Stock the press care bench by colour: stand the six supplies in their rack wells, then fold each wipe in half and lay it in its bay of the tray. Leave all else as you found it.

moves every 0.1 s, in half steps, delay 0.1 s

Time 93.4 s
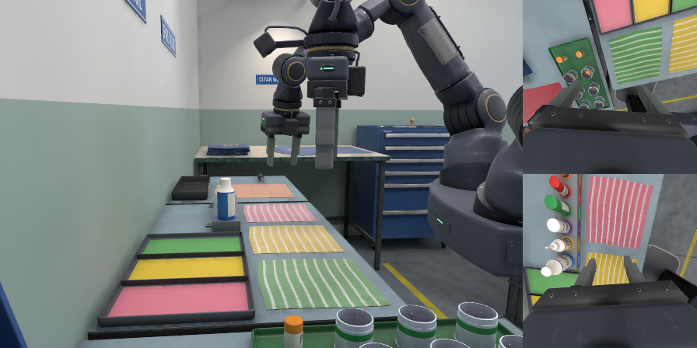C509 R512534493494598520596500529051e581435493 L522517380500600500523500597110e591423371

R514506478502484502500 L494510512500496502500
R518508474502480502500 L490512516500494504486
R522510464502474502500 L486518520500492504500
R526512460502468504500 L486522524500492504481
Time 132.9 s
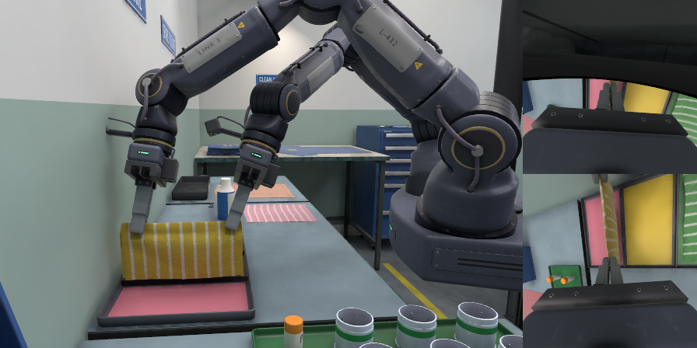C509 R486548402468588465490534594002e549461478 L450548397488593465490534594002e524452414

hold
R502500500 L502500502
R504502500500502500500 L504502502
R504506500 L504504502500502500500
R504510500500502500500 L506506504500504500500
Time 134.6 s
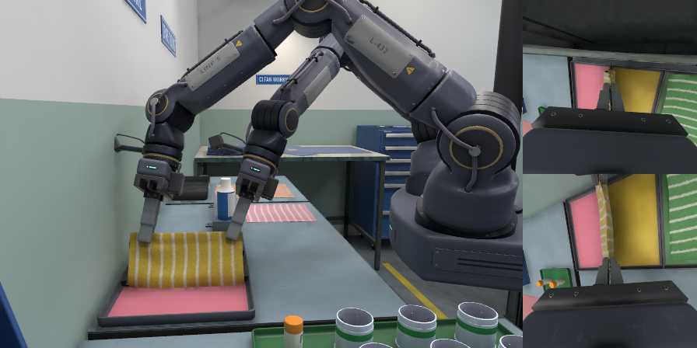C509 R486555411467587463494537593002e548461482 L450555407487592463493537593002e522456421

R502518518496500500500 L500516516498500500500
R502518516496500500500 L498516518498500500500
R502518518 L500516520496500500500
R500518520498500500500 L500518518
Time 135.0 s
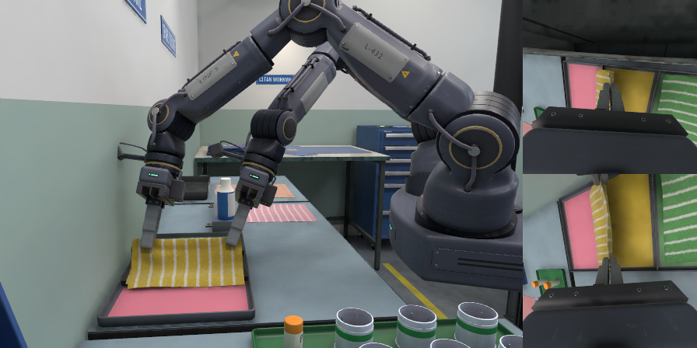C509 R485559414467586461494539592002e546462485 L450559411487591461493538592002e520459425

R500516518496500500500 L500516516498500500500
R500518516496500500500 L500516516498500500500
R502518516 L502514518496500500500
R502516518498500500500 L502516518
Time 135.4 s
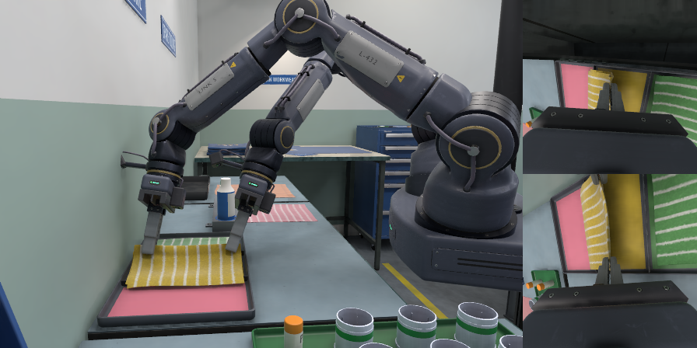C509 R485563418467586460494541591002e544464488 L449563414487590459494540591002e519463428

R500514520 L502514518
R500512518498500500500 L502512518498500500500
R502510518498500500500 L500506518
R502506518 L498504516
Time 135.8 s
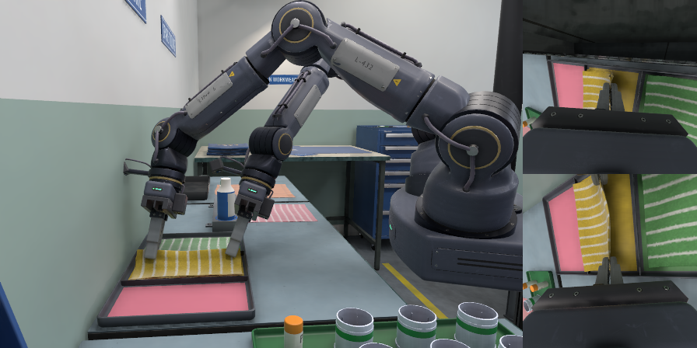C509 R485567421467585459494542591002e543466491 L449567418488590458494542591002e518466431

R500502514 L500502514
R500500512 L502500512
R500500510 L502500510
R500498506 L502500508
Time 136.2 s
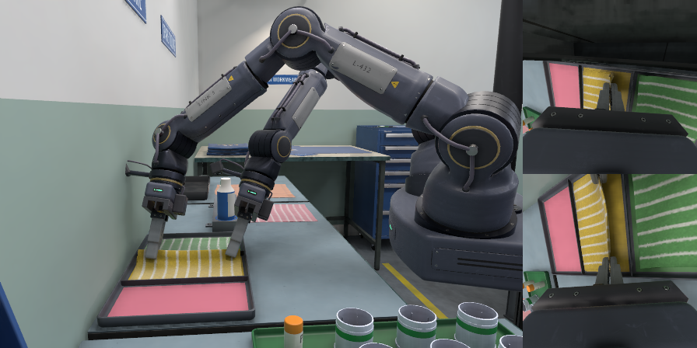C509 R484568425468585458494542591002e542466493 L449568421488590457494542590002e517468433

R502498504
hold
hold
hold
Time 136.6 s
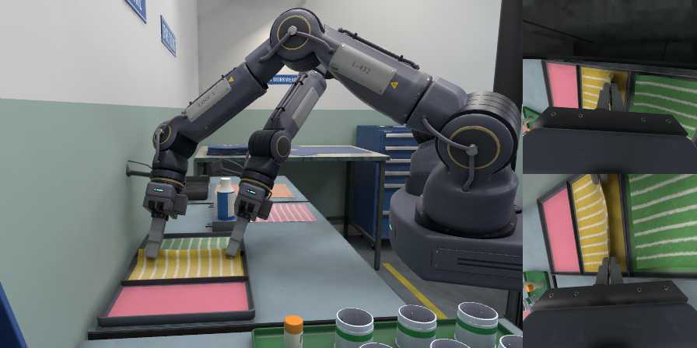C509 R484568426468585458494542590002e542466494 L449568422488590457494542590002e517468433

R502498502 L502500502
R500498504500500500514 L502500506500500500514
hold
R502500502
hold
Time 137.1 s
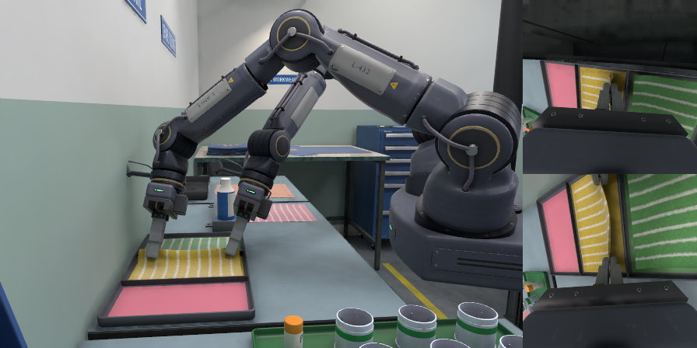C509 R484568426468585458494542591002e542466495 L449568423488590457494542590002e517469434

hold
R502498502
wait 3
R502496502 L502496502
R502492504 L502492504
